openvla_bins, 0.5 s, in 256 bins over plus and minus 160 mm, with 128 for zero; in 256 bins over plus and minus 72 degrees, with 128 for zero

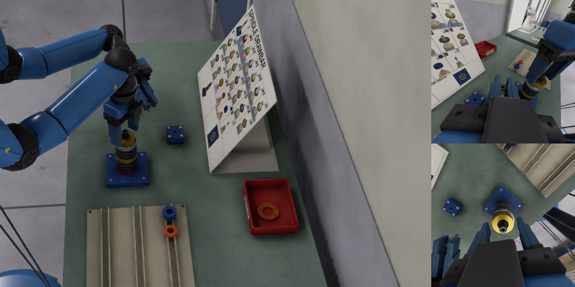R -231 -27 1638, -6 70 71, -53 58 -62, 60. L -175 -108 1708, 52 81 -27, -82 37 -44, 14. Base. Camera 2175, 6 -70 -71

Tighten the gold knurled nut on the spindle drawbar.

130 115 114 130 112 112 163 128 128 128 128 128 128 1 128 128 128
